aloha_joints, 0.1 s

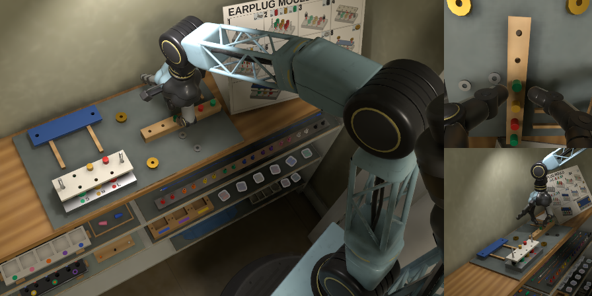R joints 4 13 3 108 -2 56 17, 647 -14 78, 5 -2 -100, 96 -29 6, 25, tips 0 -25 176, 30 122 159, 0 23 178, -30 125 157. Torso joints 260. Camera 187 508 1108, 26 -44 -86, -74 -66 12
[0.066, 0.231, 0.057, 1.885, -0.033, 0.972, 0.301, 0.16, 0.000, -0.025, 0.176, 0.030, 0.122, 0.159, 0.000, 0.023, 0.178, -0.030, 0.125, 0.157, 0.260]

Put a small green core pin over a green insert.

[0.065, 0.239, 0.056, 1.896, -0.034, 0.954, 0.303, 0.16, 0.000, -0.025, 0.176, 0.030, 0.125, 0.157, 0.000, 0.023, 0.178, -0.030, 0.125, 0.157, 0.260]
